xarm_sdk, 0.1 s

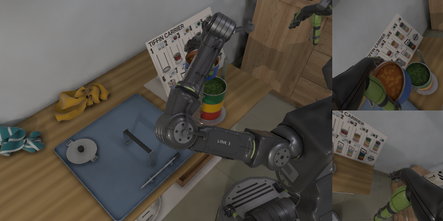R 339 -120 352, 0 0 -100, 100 0 0, 96, tips 15 -12 123, 21 106 124, 4 106 125, -13 107 122, -28 104 102. L 378 267 319, 0 0 -100, -99 11 0, 96, tips 15 13 121, 21 -114 118, 4 -114 120, -13 -112 119, -28 -109 99. Base. Camera -247 676 900, 61 -26 -75, -40 -91 -1
right.set_servo_cartesian([339.4, -120.5, 352.2, -180.0, 0.1, 90.0])
right.set_gripper_position(850)
right.move_thumb(15.0, -12.0, 123.1)
right.move_index(21.1, 105.7, 124.2)
right.move_middle(4.0, 106.2, 125.3)
right.move_ring(-12.5, 106.7, 121.6)
right.move_little(-28.1, 104.4, 102.2)
left.set_servo_cartesian([378.4, 266.7, 318.6, 179.7, 0.2, -96.5])
left.set_gripper_position(850)
left.move_thumb(15.2, 12.5, 121.3)
left.move_index(21.4, -114.1, 118.1)
left.move_middle(4.1, -114.0, 120.1)
left.move_ring(-12.5, -111.9, 119.0)
left.move_little(-28.0, -108.8, 99.2)
base.move(0.0, 0.0, 0.0)

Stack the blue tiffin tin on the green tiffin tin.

right.set_servo_cartesian([339.4, -121.1, 352.2, -180.0, 0.0, 90.0])
left.set_servo_cartesian([393.1, 220.1, 318.9, 179.8, 0.0, -96.1])
left.move_thumb(15.0, -5.7, 124.3)
left.move_index(20.2, -99.9, 123.5)
left.move_middle(4.1, -108.6, 120.9)
left.move_ring(-12.6, -111.9, 119.0)
left.move_little(-28.0, -109.1, 99.6)
base.move(0.0, 0.1, 0.0)
